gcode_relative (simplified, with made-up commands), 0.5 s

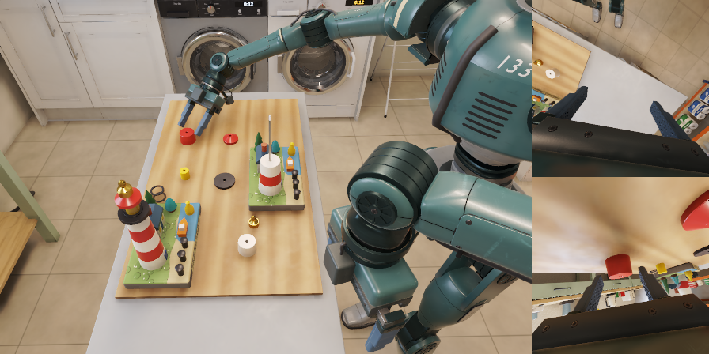R 572 -488 901, 62 46 -64, -59 81 1, 62. L 420 240 1149, 0 0 -100, 0 100 0, 110. Base. Camera 582 422 1595, -18 -67 -72, -96 27 -1

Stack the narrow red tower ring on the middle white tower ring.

T1 G91 G1 X9.7 Y6.7 Z-17.2
